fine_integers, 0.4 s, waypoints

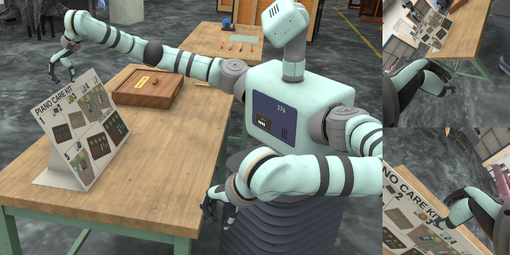R 590 -501 285, -13 13 -98, 70 -69 -18, 45, tips 13 10 104, 17 68 105, 4 68 105. L 507 253 201, 0 0 -100, -19 98 0, 19, tips 13 -24 105, 18 -55 106, 4 -55 106. Base. Camera 912 714 725, -51 -73 -45, -83 55 4
59022,-50115,28543,-27434,-11427,1078,4526,1313,1049,10438,1728,6834,10503,381,6836,10481,50656,25306,20080,3047,-31235,73,1861,1269,-2375,10480,1805,-5487,10550,353,-5506,10554,0,0,0

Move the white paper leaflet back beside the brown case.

58547,-49429,24928,-26428,-11018,1629,4521,1300,1072,10436,1709,6831,10501,387,6758,10477,50658,25317,20071,3045,-31240,71,1841,1277,-2358,10485,1809,-5530,10544,322,-5574,10564,4,6,0
